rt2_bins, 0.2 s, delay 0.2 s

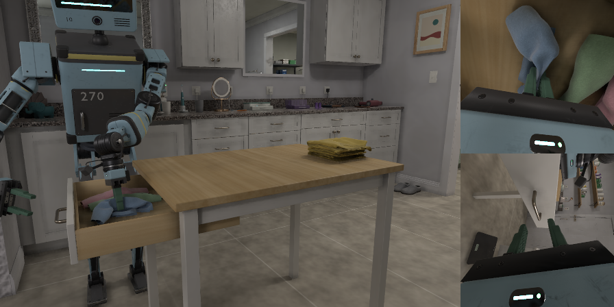R 543 -286 698, 64 74 -20, -1 26 97, 42. L 607 -32 667, 23 5 -97, -97 -8 -23, 6. Base. Camera 1630 -150 1017, -87 45 -18, 46 89 -1

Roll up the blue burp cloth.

0 128 128 128 128 128 128 158 131 125 128 126 123 129 239 128 128 128
